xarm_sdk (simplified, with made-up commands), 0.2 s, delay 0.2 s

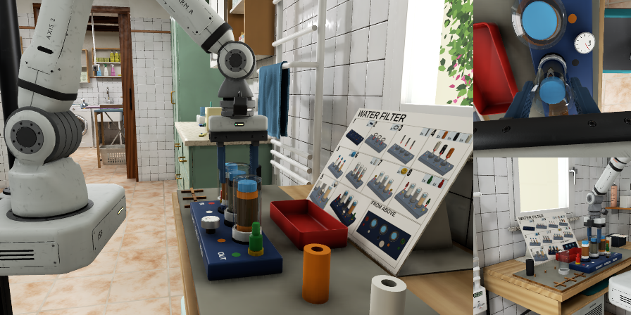R 455 -48 142, 1 0 -100, -99 -10 -1, 51. Base. Camera 422 -761 309, 4 98 -18, 100 -4 0
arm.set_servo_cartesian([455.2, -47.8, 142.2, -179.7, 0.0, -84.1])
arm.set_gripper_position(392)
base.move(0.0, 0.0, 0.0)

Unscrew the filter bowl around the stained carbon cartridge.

arm.set_servo_cartesian([454.7, -46.7, 142.1, -180.1, 0.3, -34.0])
arm.set_gripper_position(500)
